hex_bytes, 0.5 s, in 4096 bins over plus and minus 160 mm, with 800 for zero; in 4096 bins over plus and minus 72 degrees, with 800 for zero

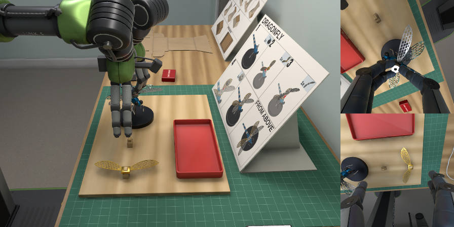R -102 386 605, 0 100 0, 3 0 -100, 126, tips 0 -75 146, 12 74 147, -12 74 147. L -108 426 795, 1 100 2, -84 0 55, 5, tips 0 11 143, 12 -13 145, -12 -9 145. Base. Camera 544, 0 54 84, 100 0 0

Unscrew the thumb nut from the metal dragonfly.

8008008008008008000008008008008008008008008008008097FE7FF7F58045FAFEF800800800800800800800800800800800800
